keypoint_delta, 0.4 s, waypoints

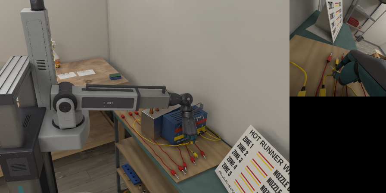R 278 966 1267, 14 98 13, 8 12 -99, 0, tips 18 42 121, 16 60 122, 7 32 69, -8 28 63, -17 31 56. Base. Camera 1884, 1 48 88, 100 -1 0

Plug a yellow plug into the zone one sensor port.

R495499499492497513504497516t502521490i503480494m500501500r500500499l501500500
